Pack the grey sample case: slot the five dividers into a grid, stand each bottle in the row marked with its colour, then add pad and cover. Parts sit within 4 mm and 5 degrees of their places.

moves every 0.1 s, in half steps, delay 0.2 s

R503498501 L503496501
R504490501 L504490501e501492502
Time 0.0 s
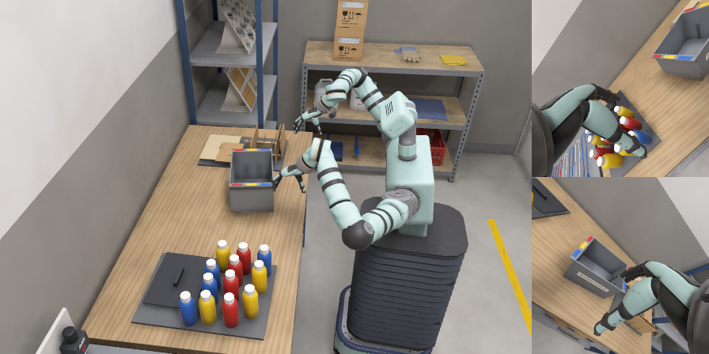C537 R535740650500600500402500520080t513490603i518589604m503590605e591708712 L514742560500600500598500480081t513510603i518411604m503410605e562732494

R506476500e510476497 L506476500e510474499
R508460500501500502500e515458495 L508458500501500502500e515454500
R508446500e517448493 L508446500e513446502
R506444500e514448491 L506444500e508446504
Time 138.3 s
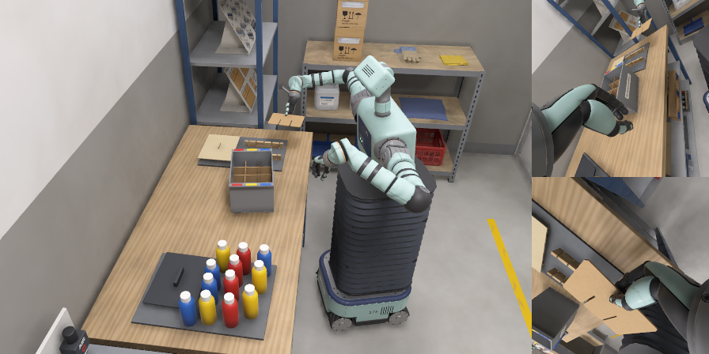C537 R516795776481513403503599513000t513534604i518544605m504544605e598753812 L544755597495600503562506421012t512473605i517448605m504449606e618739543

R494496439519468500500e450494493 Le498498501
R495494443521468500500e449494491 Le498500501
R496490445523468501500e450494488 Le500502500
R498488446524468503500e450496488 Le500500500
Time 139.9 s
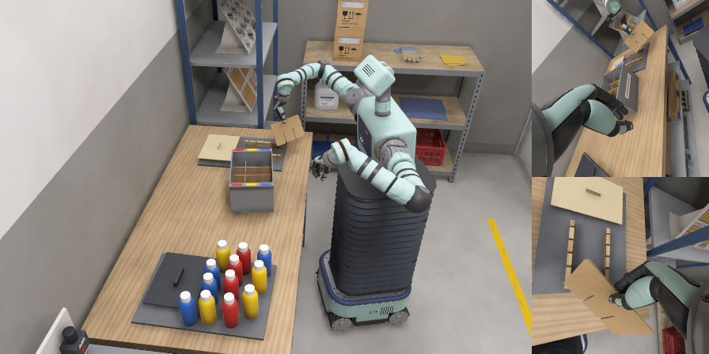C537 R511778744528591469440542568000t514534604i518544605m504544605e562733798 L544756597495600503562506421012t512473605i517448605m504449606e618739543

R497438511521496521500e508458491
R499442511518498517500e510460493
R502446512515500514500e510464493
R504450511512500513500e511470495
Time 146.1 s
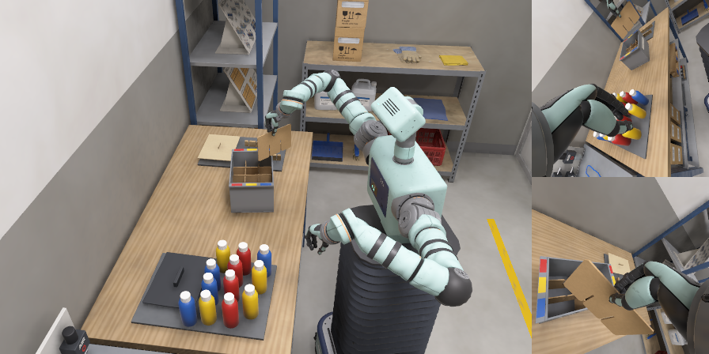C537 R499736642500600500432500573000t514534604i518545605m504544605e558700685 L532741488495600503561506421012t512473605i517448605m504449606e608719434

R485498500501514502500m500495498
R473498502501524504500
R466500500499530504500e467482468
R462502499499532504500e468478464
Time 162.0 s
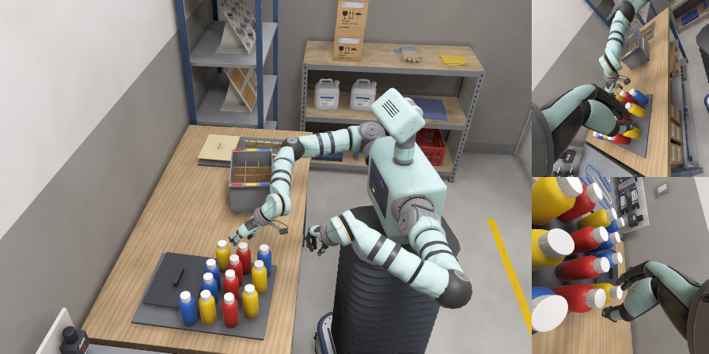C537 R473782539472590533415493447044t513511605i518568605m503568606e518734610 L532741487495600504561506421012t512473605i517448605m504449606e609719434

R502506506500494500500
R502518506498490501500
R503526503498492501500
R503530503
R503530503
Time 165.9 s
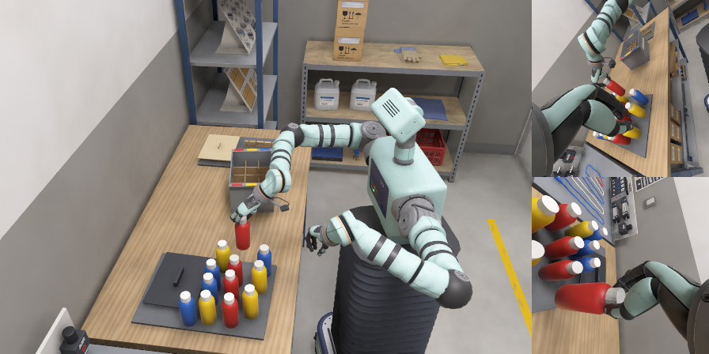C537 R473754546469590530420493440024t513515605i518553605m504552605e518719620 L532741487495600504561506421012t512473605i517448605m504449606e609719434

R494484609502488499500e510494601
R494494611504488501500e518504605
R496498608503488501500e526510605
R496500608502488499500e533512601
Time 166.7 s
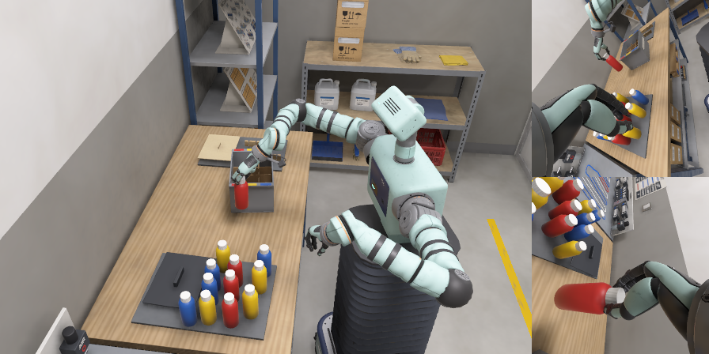C537 R470750588463589526432493427024t513515605i518553605m504552605e530720665 L532741487495600504561506421012t512473605i517448605m504449606e609718434

R494498609503488501500
R496498608503488501500
R495496606502488499500
R495496606502488499500
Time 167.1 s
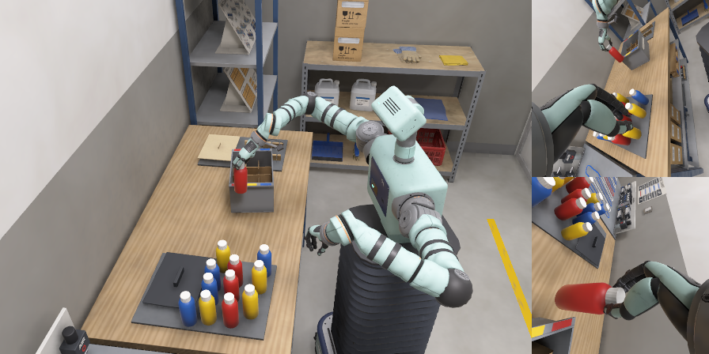C537 R468750612460589523439493421024t513515605i518553605m504552605e543720681 L532741487495600504561506421012t512473605i517448605m504449606e609718434

R495496606503488501500
R496496608503488501500
R496496608503488501500
R495496606503488501500
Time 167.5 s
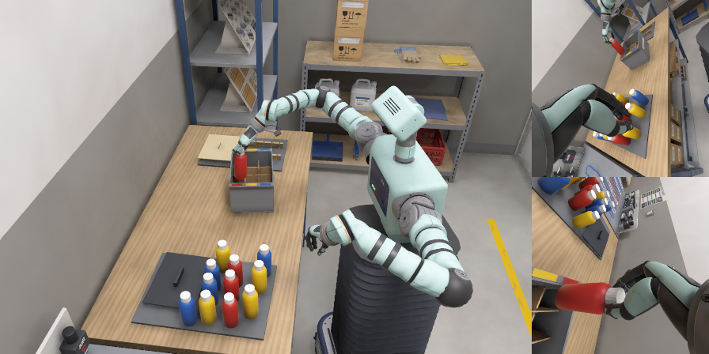C537 R466750638457588520448494415024t513515605i518553605m504552605e556719690 L532741487495600504561506421012t512473605i517448605m504449606e609718434

R495496606504488501500
R496496604504488501500
R497496597503488501500
R498496576503490501500
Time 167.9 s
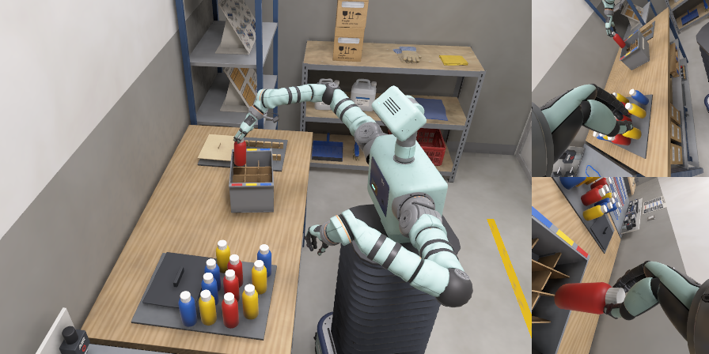C537 R465750661455587517456495410024t513515605i518553605m504552605e563719694 L532741488495600504561506421012t512473605i517448605m504449606e609718434

R501498550
R501496525502498499500
hold
hold
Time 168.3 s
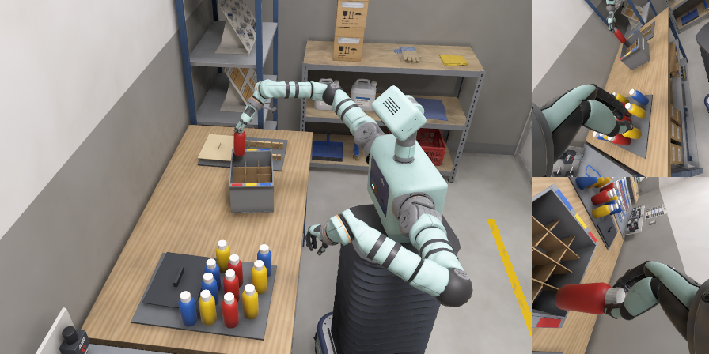C537 R464750673453587516461495408024t513515605i518553605m504552605e563720694 L532741488495600503561506421012t512473605i517448605m504449606e609718434

hold
hold
hold
hold
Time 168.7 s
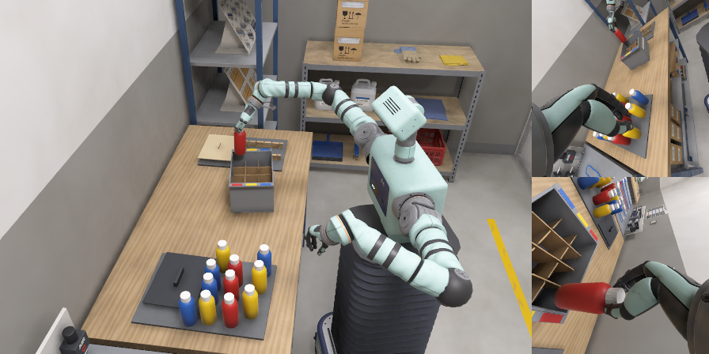C537 R464750674454587516461496408024t513515605i518553605m504552605e563720694 L532741488495600504561506421012t512473605i517448605m504449606e609718434

R503496497
hold
R503494497t501518496i499490497m500491496
hold
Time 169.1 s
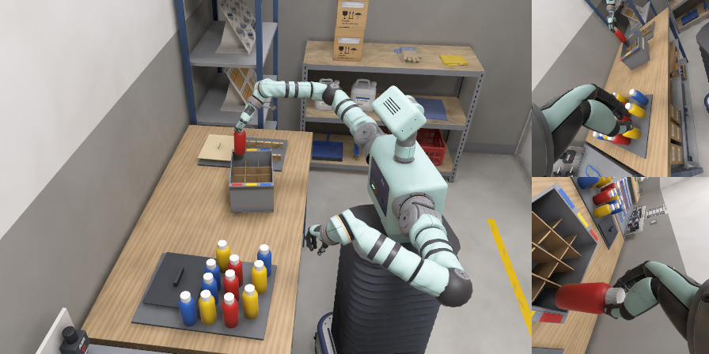C537 R464750673454587516461496408024t513515605i518553605m504552605e563720694 L532741488495600503561506421012t512473605i517448605m504449606e609718434

hold
R505506494503500503500e503510501
R505518490508500504500
R504530492
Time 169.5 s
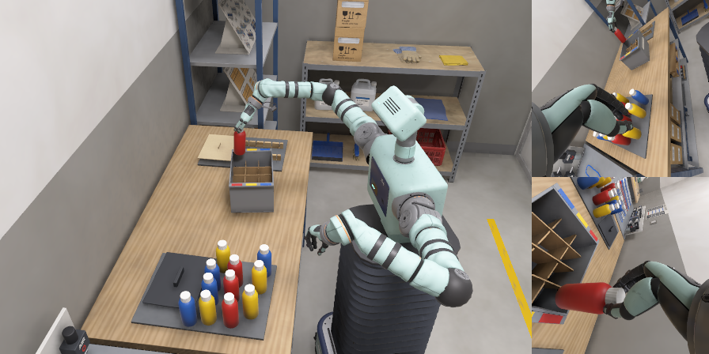C537 R464750673453587516461496408024t514515605i518553605m503552605e564720694 L532741488495600503561506421012t512473605i517448605m504449606e609719434

R501530497
R497536503501500502500
R492532509
R493528511
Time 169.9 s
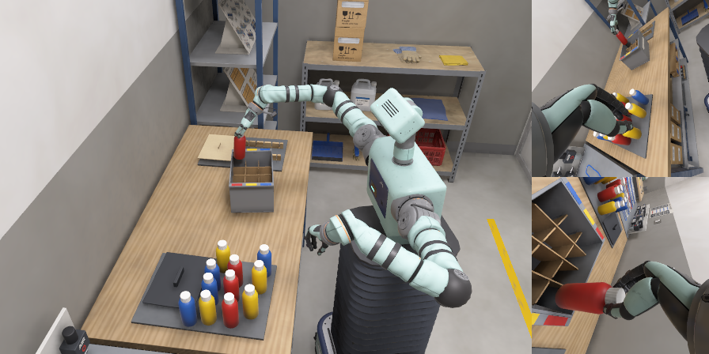C537 R464758672452586519461498408024t514515605i518553605m503551605e564723695 L532741488495600503561506421012t512473605i517448605m504449606e608719434

R494524508
R497524505
R501524502500500500500
R502526499497500497500
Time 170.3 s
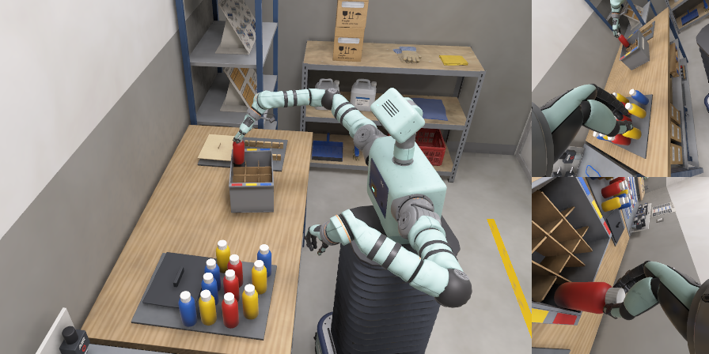C537 R462765674452586519461498408024t514515605i518553605m503551605e562727694 L532741488495600503561506421012t512473605i517448605m504449606e608719434

R502532499494500495500
R500542500494500494500t499519496m500492497
R501550502494500494500
R501554502496500495500
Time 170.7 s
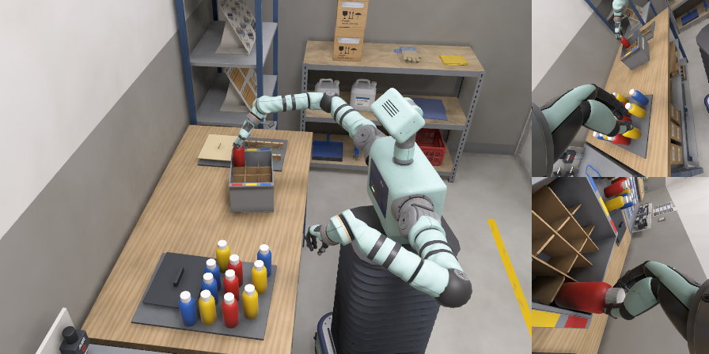C537 R461774675455588516461496408024t514515605i518553605m503551605e560731694 L532741488495600503561506421012t512473605i517448605m504449606e608719434

R502556499
R504554499e492522496
R504546499
R504534499
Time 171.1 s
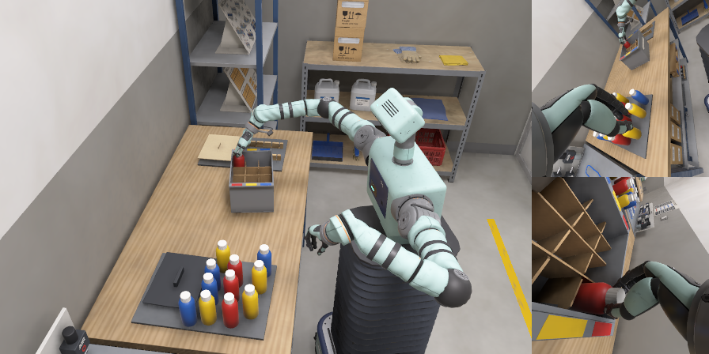C537 R461786675457589514461496408024t513515605i518553605m503551605e559737693 L532741488495600503561506421012t512473605i517448605m504449606e609719434

R504522499
R504508499
hold
hold
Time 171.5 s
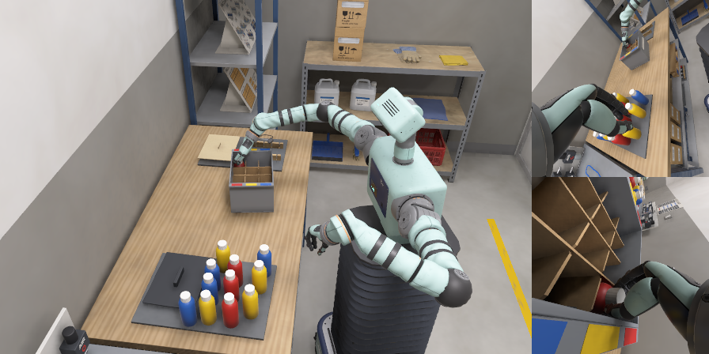C537 R461793675457589514461496408024t512515605i517553605m503551605e558740693 L532741488495600503561506421012t512473605i517448605m504449606e609719434

hold
Rt500514497i500493498m501494497
Rt500505499i500498499m500498499
R502498499t500499500i500501500m500501500
Rt500499500i500501500m500501500
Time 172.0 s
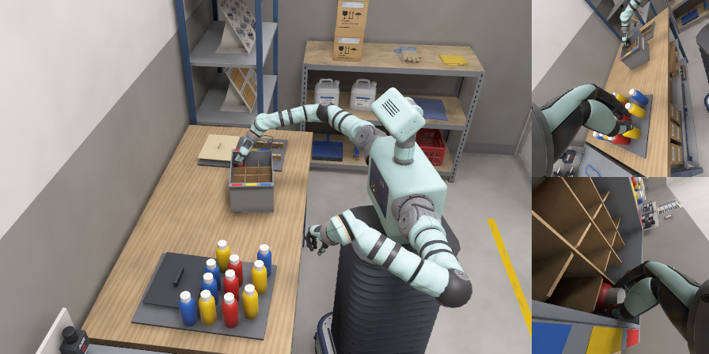C537 R461793675457589514461496408025t512515605i518553605m503552605e558740693 L532741488495600504561506421012t512473605i517448605m504449606e608719434

Rt500499500i500502500m500502500
Rt500498500i500503500m500502500
Rt500496500i500504500m500504500
Rt500495500
